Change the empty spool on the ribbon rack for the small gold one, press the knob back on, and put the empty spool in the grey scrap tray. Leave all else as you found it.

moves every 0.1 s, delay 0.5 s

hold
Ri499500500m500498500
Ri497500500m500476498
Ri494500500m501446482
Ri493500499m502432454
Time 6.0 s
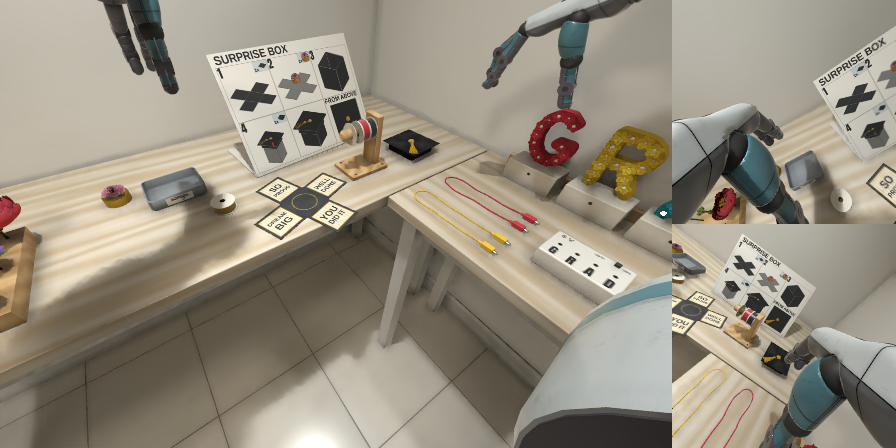C543 R590546395500600500438500578119t521487652i530630654m506630655e620442276 L425533377500600500562500422119t521513652i530370654m506370654e383512262

Rm502450448
Rm502477461
hold
Rm501498492
Ri499499500m500500494
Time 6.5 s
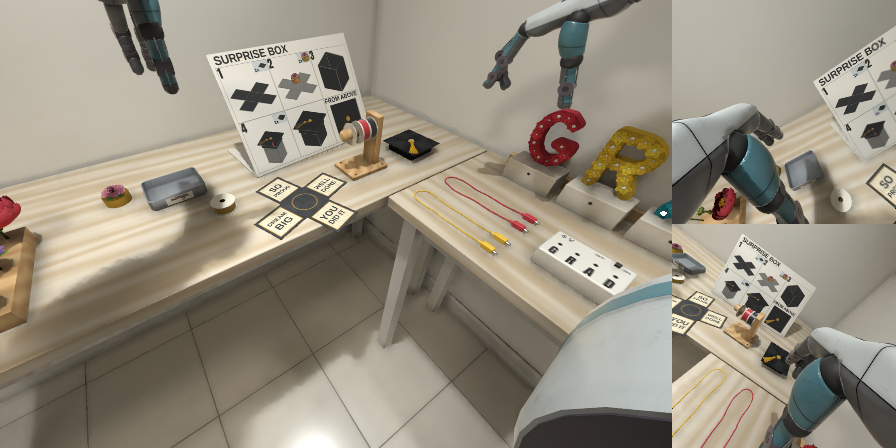C543 R590546395500600500437500578096t521486652i524628653m507577637e620442276 L425533377500600500562500422119t521513652i530370654m506370654e383512262

R497501500t500503501i499496500 L501502500500499498500t500497501i500503501m500504500
R492502501501500500500t500507501i499493500e503502499 L503504500501499496500t500493501i500507501m500507500
R486504502503501500500t500510501i500493499e507505499 L504507501502498493500t500490501i500510501m500510500
R480505503504501501500t500511501i500493499e509506499 L505510502503496490500t500489500i500511500m500511500
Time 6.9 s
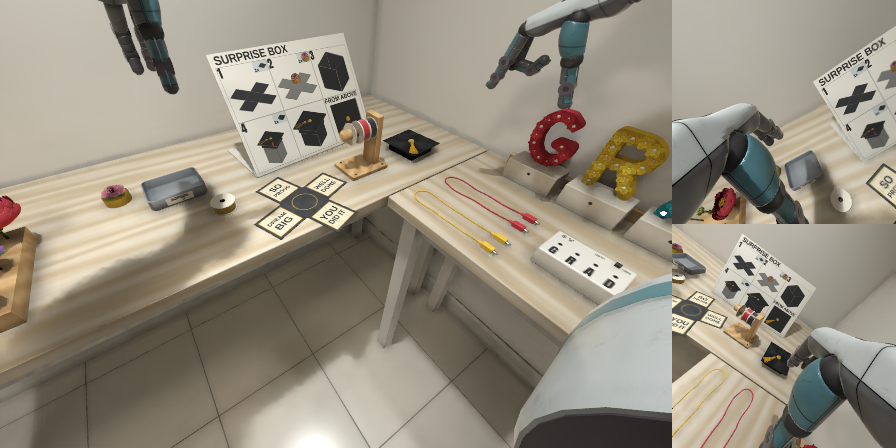C543 R590546395500600500437500578083t521486652i522625654m509554597e620442276 L425533377500600500562500422119t521513652i530370654m506370654e383512262

R476506503505501501500t500510500i500493499e508506501 L506514502503495487500t500490500i500510500m500511500
R472508503506501501500t500511500i500492500 L508516502503495485500t500499500i500499500m500501500
R470508503506502501500t500511500i500490500 L509516502504495484500t500490501i500505500m500504500
R469508504506502501500t500511500i500490500 L508516502504494484500t500497500i500501500m500502500
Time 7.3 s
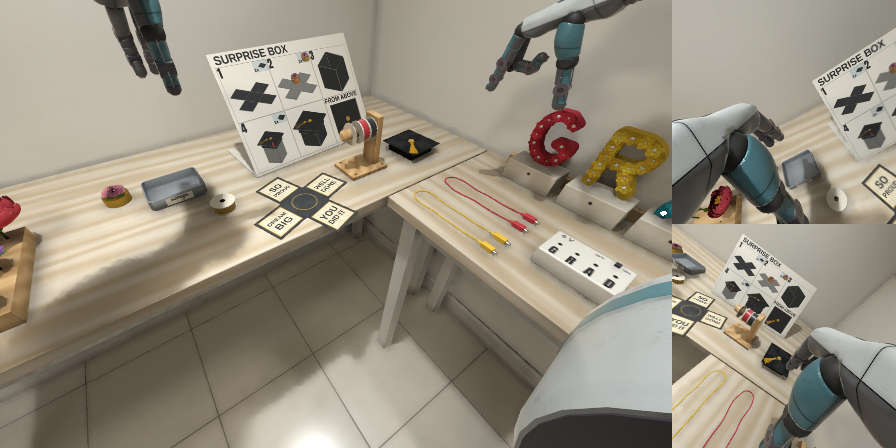C543 R587547395500600502438498578072t522493653i521616655m508555593e621443276 L427534377506600501563498423109t522507653i530378655m506376654e382515262

R470508503506501501500t500511500i500495500 L508516502504494484500t500496500m500505500
R470508502506501502500t500499500i500499500 L509517502504495484500t500499500i500503500m500504500
R471508502506502502500t500506500i501492500m500500499 L510517502504495484500t500493500i500505500
R471507503506502501500t500499500i500498500m500499500 L510517502504494484500t500482500i500512500m500505500
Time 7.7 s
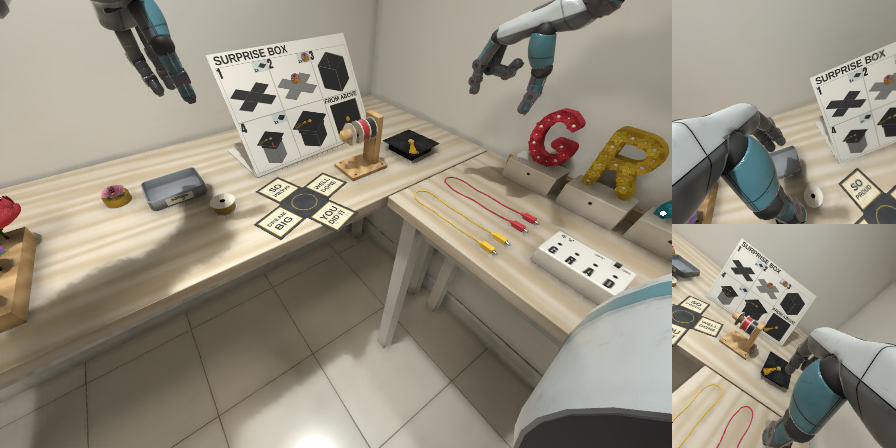C543 R576550397499600510440492579054t522506653i521606655m508555593e621443278 L431540378526596507567488427096t522499653i530384655m506384654e379524261

R471508503506501501500t500504500m500500501 L509517502504494484500t500501500i500500499m500501500
R470508503506501501500t500502500m500500501 L508517502504495484500i500498500
R470509503506501502500 L509517503504495484500m500498500
R469509503507502502500 L511517502504495484500
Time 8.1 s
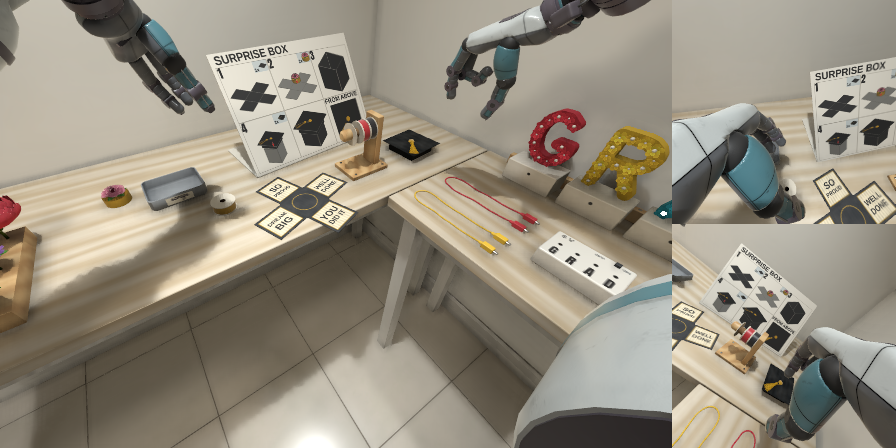C543 R564553399498599517441485580045t522513654i521601655m508555593e618442281 L435546379544589514569477431086t522495654i530388655m506389654e377533259

R470509503506502501500 L511517502504494484500
R471509503506501501500 L510517502504494484500
R470509503506501501500e493506521 L510518502504494484500
R470510503506501502500e498511522 L511518502504495484500
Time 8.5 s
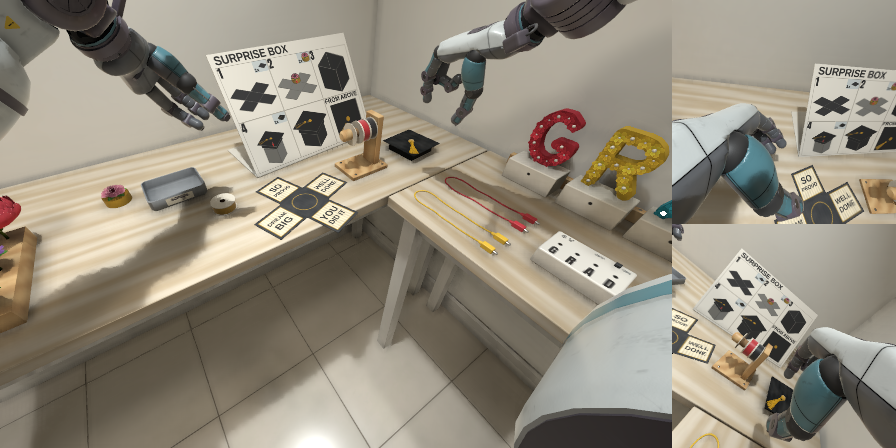C543 R552556400497597525443478579040t522516654i521599655m508554593e613441286 L440552380561575523568465435081t522492654i530391655m506391654e375546256

R471509503506501501500e503515524 L512518502504495484500
R471510504506502501500e508521526 L510518502504494484500
R471509505506502501500e510525528 L510518502504494484500
R471508504506501502500e513529529 L511519502504495484500
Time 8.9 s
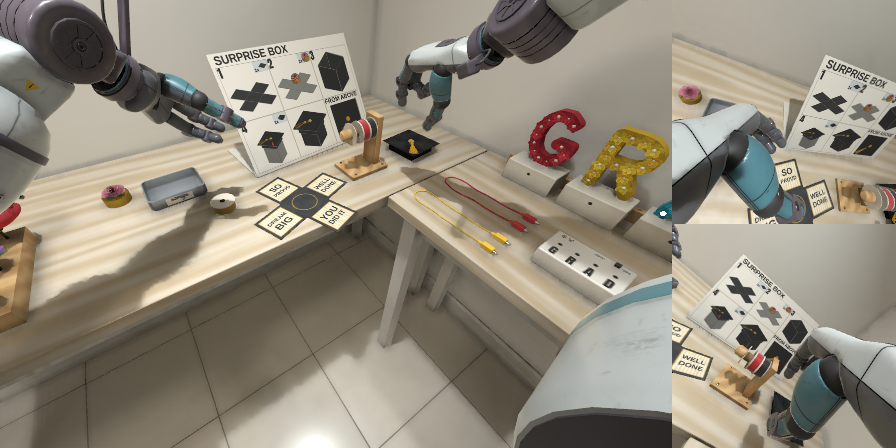C543 R539559402496594534446470578039t522517653i521599655m508554593e607440294 L445559382575558533564453439084t522494654i530390655m506390654e375560252

R470507503507501502500e513532530 L512519502504495484500
R470507502506501501500e504528531 L511519501504494484500
R471508502506501501500 L511518501504494485500
R473507503506501501500 L510515501504495486500
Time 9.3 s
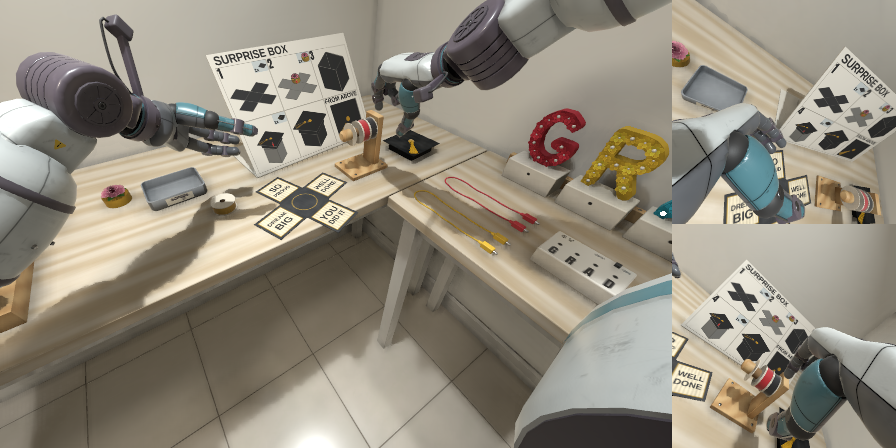C543 R526563404496591542448463577039t522517653i521599655m508554593e606446304 L450565383583538542556443441084t522494654i530390655m506390654e376574248

R479507502504501501500e487511521 L508514501503496488500
R484504502503501501500 L506510501503497491500
R490502500 L504505500502498495500
hold
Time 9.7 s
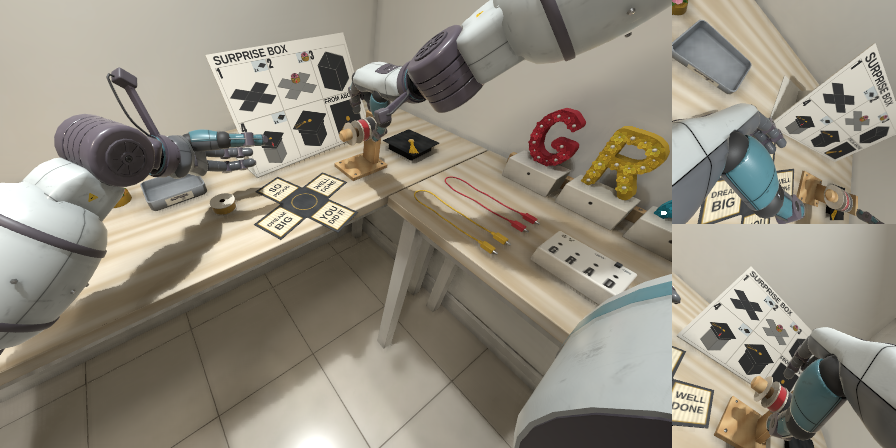C543 R514566406496587549450455574039t522517653i521599655m508554593e609457316 L454572384585516550547434441084t522494654i530390655m506390654e381590243

L501500500
hold
hold
hold
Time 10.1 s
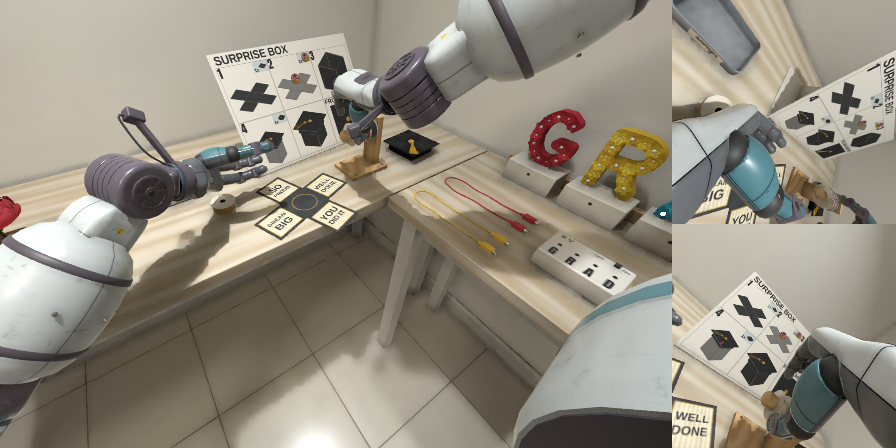C543 R505569407496584554452451573039t522517653i521599655m508554593e604463326 L458577385584500555539430441084t522494654i530390655m506390654e387603239

R500502502501500500500
R500504504
R500508506
R500511507e499508507
R500513509
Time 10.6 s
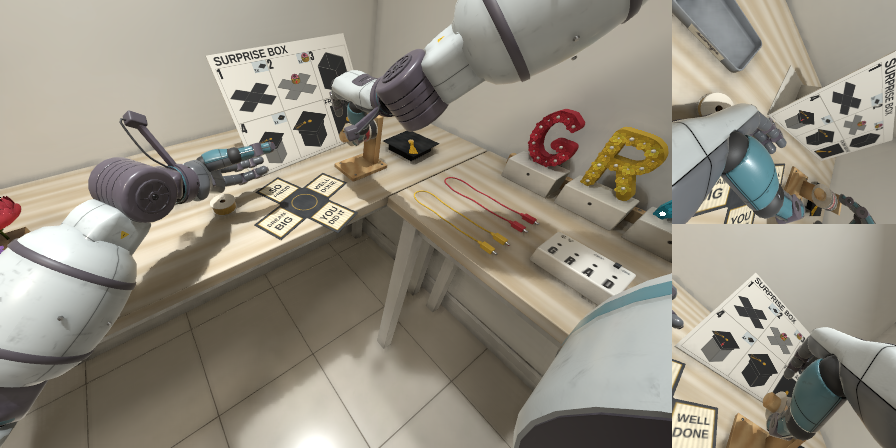C543 R505569407495584554452451572039t522517653i521599655m508554593e604463327 L458577385583500555539430441084t522494654i530390655m506390654e387603239

R500513509
R500513509e500512510
R500512508e499511509
R499509507
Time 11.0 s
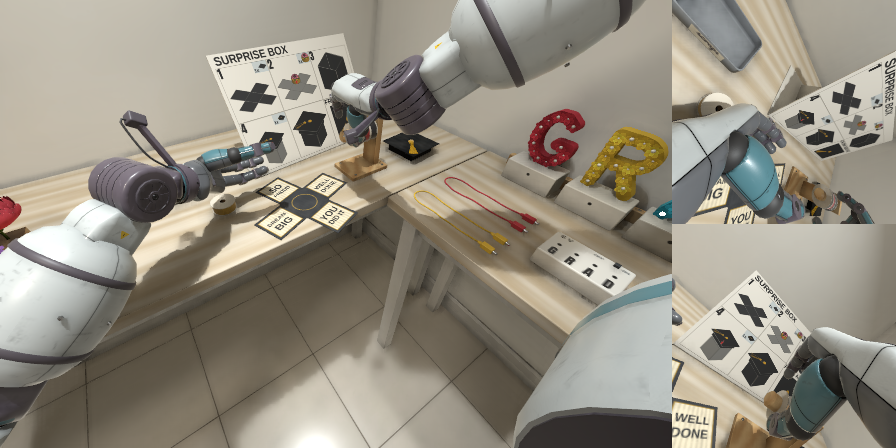C543 R505571409495584555452450572039t522517653i521599655m508554593e604465328 L458577385583500555539430441084t522494654i530390655m506390654e387603239

R499506504500499501500e500506505
R500503502
hold
hold
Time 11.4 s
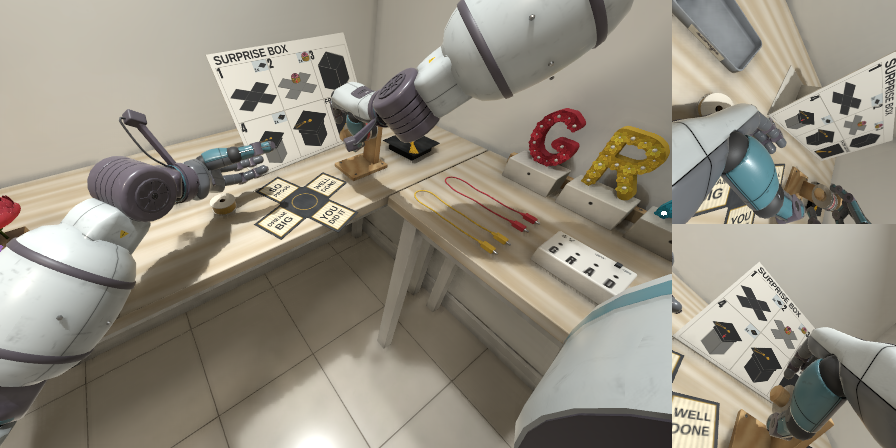C543 R505577413495584555452450572039t522517653i521599655m508554593e603470333 L458577385583500555539430441084t522494654i530390655m506390654e387603239

hold
Rt500502500i500498500
Rt500505500i500495500
hold
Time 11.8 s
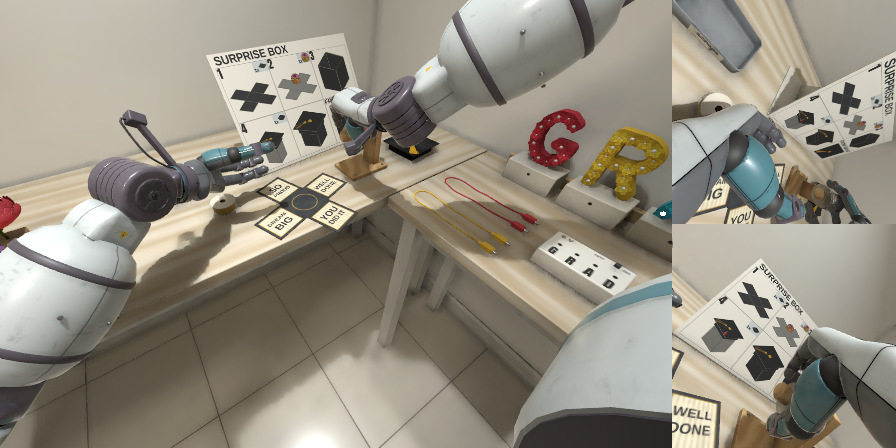C543 R505579414494583555452450572039t522517653i521599655m508554593e603472335 L458577385583500555539430441084t522494654i530390655m506390654e387603239

Rt500505500i500495500
Rt500504500i501495500
Rt500504500i501495500
Rt500504500i501495500
Rt500504500i500495500
Rt500505500i500495500
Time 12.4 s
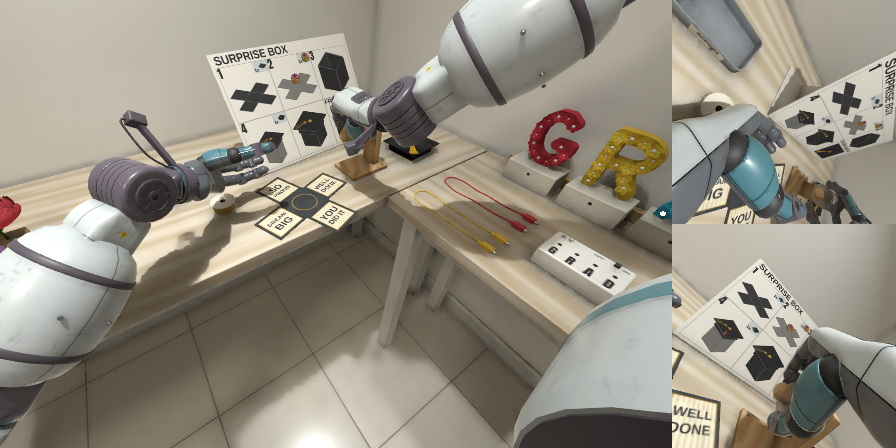C543 R505579414494583555452450572033t522521654i521595655m508554593e603472335 L458577385583500555539430441084t522494654i530390655m506390654e387603239

Rt500505500i500495500
Rt500505500i501495500
Rt500505500i501495500
Rt500505500i501495500
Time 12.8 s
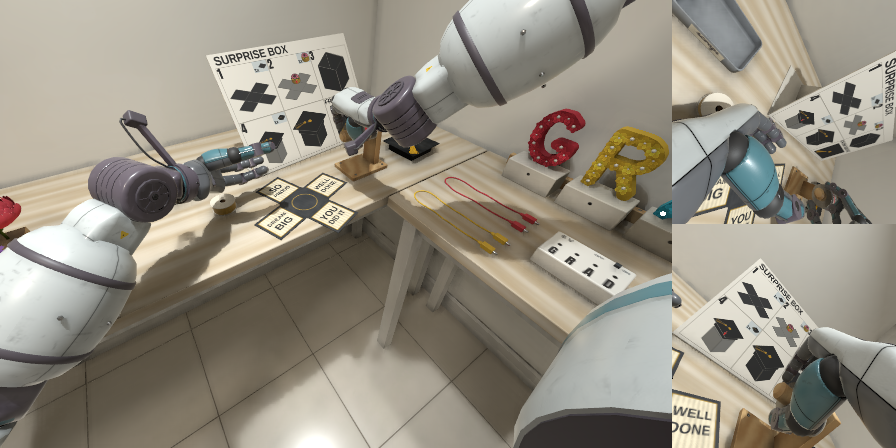C543 R505579414494583555452450572026t522525654i523589655m508554593e603472334 L458577385583500555539430441084t522494654i530390655m506390654e387603239

Rt500505500i500498500
Rt499505500i499500500
R500501499t499505500
Rt500501499i500498499
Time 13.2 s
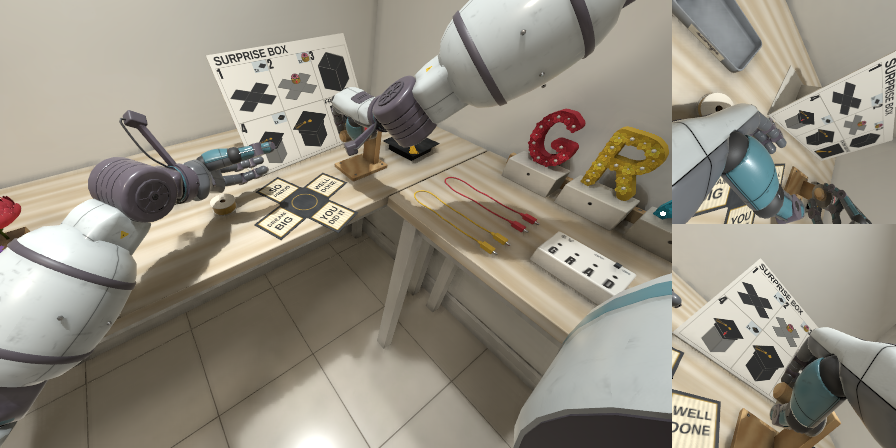C543 R505579414494583555452450572018t522531654i523583655m508554593e603472334 L458577385583500555539430441084t522494654i530390655m506390654e387603239

Rt501510497i502487497m500500498
Rt502519493i504477493m500499496
R500500500t503527491i505471490
Rm500500496
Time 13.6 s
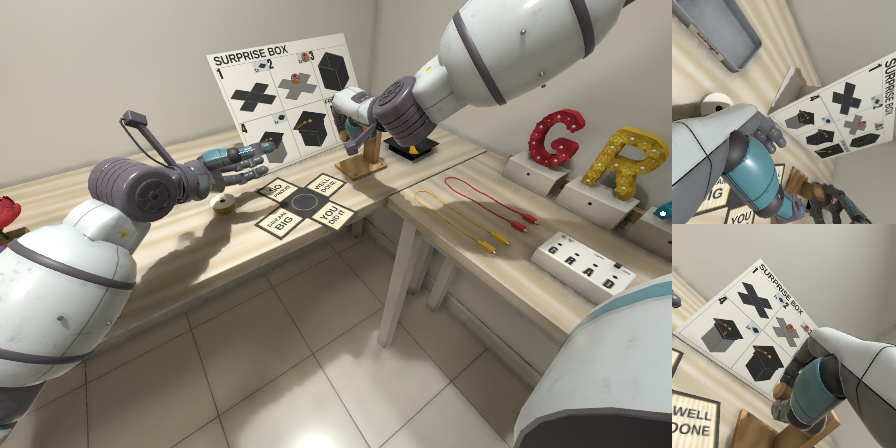C543 R505579414494583555452450572012t521536654i523582655m508554593e603472335 L458577385583500555539430441084t522494654i530390655m506390654e387603239

Rm500500496
Rm500500496
Rm500500496
hold
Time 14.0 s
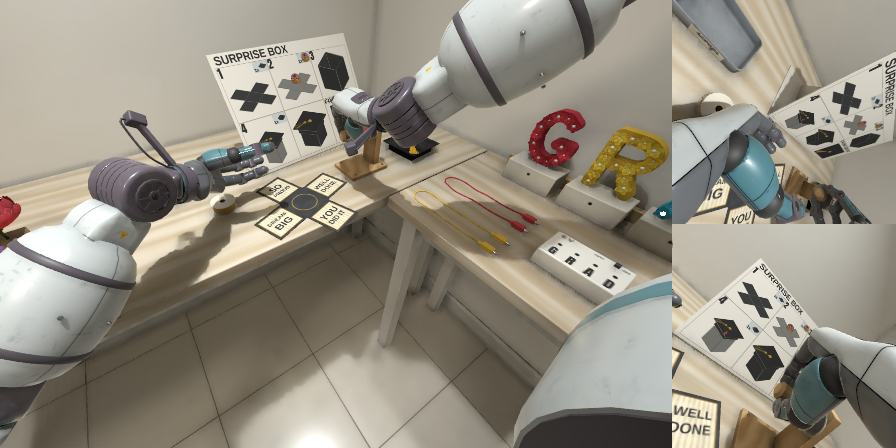C543 R505579414494583555452450572008t521539653i523581655m508554591e603472335 L458577385583500555539430441084t522494654i530390655m506390654e387603239

Rm500500496
R499499499
R498499499m500500496
R497500499
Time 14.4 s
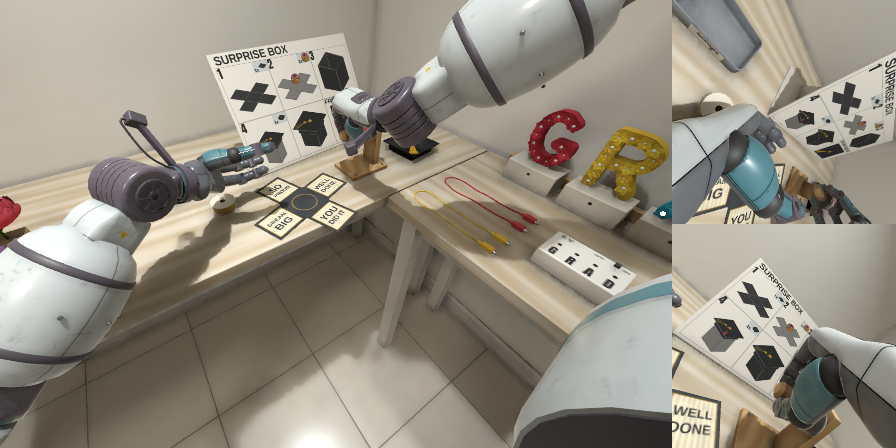C543 R505579414494584555452450572008t521539653i524580655m509554585e603472335 L458577385583500555539430441084t522494654i530390655m506390654e387603239

R496500498
R495499497m500502498
R496500498
R497500499
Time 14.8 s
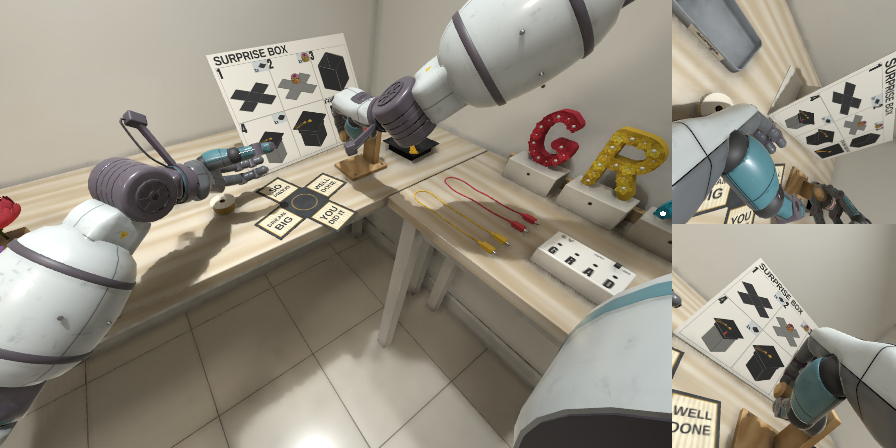C543 R505579414494584555452450572008t521539653i524580655m509554581e603472335 L458577385583500555539430441084t522494654i530390655m506390654e387603239

R497500498
R497499498
R496500498
R496500498t505527491
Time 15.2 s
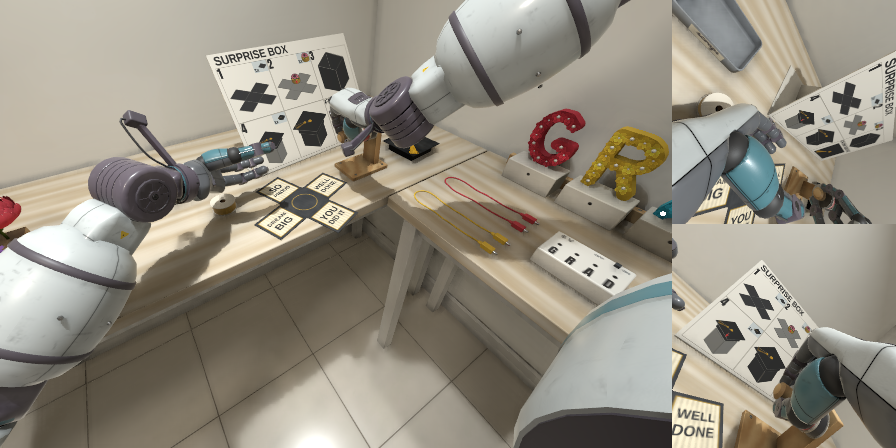C543 R503579413494584555452450572009t521538653i524579654m509556579e602472335 L458577385583500555539430441084t522494654i530390655m506390654e387603239

R496500497
R496500497
R496500497
R496500497e493496501
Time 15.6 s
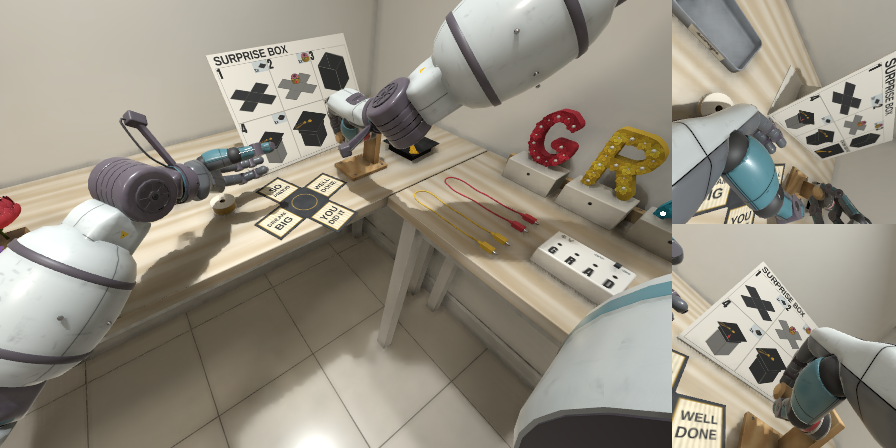C543 R502579412494583555452450572009t521538653i524579654m509556578e601472336 L458577385583500555539430441084t522494654i530390655m506390654e387603239

R495500497
R495500497
R495501497
R496501497
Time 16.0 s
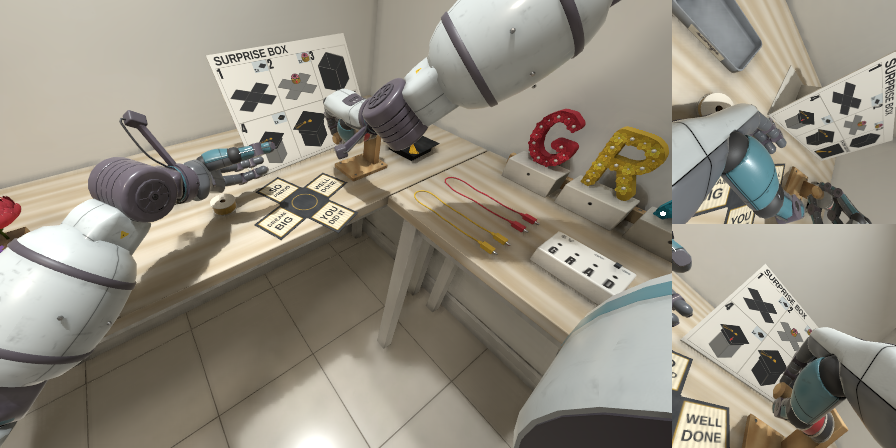C543 R500579411494583555452450572009t522538653i524579654m509556578e600472336 L458577385583500555539430441084t522494654i530390655m506390654e387603239

R497500497
hold
R499499500
R499500500
